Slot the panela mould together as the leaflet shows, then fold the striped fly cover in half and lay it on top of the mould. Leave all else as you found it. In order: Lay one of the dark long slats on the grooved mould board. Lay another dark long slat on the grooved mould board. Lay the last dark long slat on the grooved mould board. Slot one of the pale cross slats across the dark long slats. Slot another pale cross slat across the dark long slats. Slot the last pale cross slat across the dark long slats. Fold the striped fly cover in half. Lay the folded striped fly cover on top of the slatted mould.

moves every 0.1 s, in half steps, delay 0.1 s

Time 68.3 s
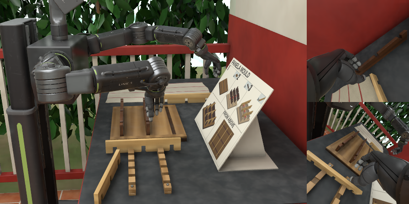C520 R495619536501600500492500600028t513519605i518559606m503559606r489560602l477562592e431575487 L569621661500600501402500479028t512481605i518440605m503441605r490440602l477438592e482577698

L570544474499506498500
L562550478
L550552484
L534548488
L523538494
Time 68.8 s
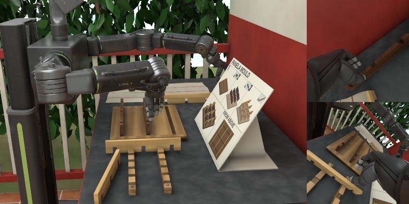C520 R495619536501600500492500600028t513519605i518559606m503559606r489560602l477562592e431575487 L580630657500600500402500481028t512481605i518440605m503441605r490440602l477438592e488584683

L512522497
hold
hold
hold
hold
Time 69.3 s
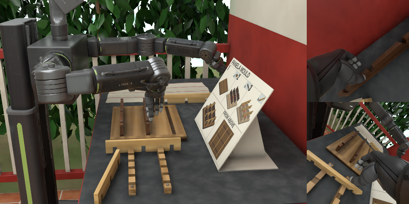C520 R495619536501600500492500600028t513519605i518559606m503559606r489560602l477562592e431575487 L583634656501600500402501481028t512481605i518440605m503441606r490440602l477438592e489586679

L498510501
L498520501
L499530503
L499536503
L498538501
L496536500
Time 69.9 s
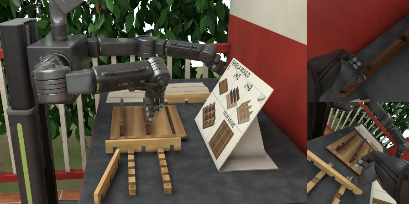C520 R495619536501600500492500600028t513519605i518559606m503559606r489560602l477562592e431575487 L583638656501600500402501481028t512481605i518440605m503441605r490440602l477438592e489589678

L496530500
L494522501
hold
hold
L496502502
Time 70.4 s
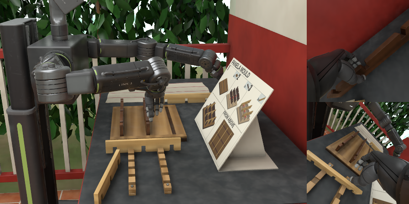C520 R495619536501600500492500600028t513519605i518559606m503559606r489560602l477562592e431575487 L583643656501600500402501481028t512481605i518440605m503441605r490440602l477438592e489591678

hold
hold
hold
Lt500497500i500503500m500503500r500503500l500503500
Lt500494500i500505500m500506500r500505500l500505500
Li500505500r500505500l500505500
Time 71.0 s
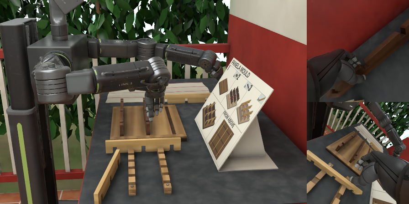C520 R495619536501600500492500600028t513519605i518559606m503559606r489560602l477562592e431575487 L583644656501600500402501481022t513479605i518443605m503443606r490443602l477440592e489591678

Lt500495500i500505500m500506500r500505500l500505500
Lt500496500i500505500m500506500r500505500l500505500
Lt500496500i500505500m500505500r500505500l500505500
Lt500495500i500505500r500504500l500505500
Lt500496499i500502499m500502499r500506500l500507500
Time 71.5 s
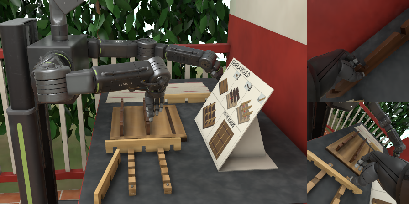C520 R495619536501600500492500600028t513519605i518559606m503559606r489560602l477562592e431575487 L583644656501600500402501481010t513473605i518450606m503451606r490450602l476448592e489591678

L496498502t501490496i500505498m500503498
Lt502483493i499508496m500505497r500503499
Lr500504498l501501500
Lt501483494i499509497m500505498l501501500
Lr501502499
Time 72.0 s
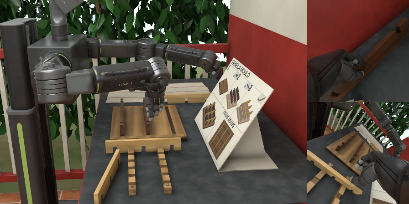C520 R495619536501600500492500600028t513519605i518559606m503559606r489560602l477562592e431575487 L583644656501600500402501481007t513471604i517450605m503452605r489454602l477454592e489591678

hold
Lt500484494
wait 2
L496494502
L497490503
L496482506
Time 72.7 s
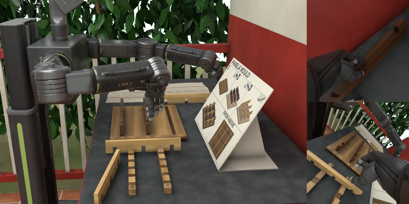C520 R495619536501600500492500600028t513519605i518559606m503559606r489560602l477562592e431575487 L583643656501600500402501481007t513470604i517450605m503452605r490453602l477454592e489591678

L494476511
L492470515e500480513
L491468518
L492472515
L492478512
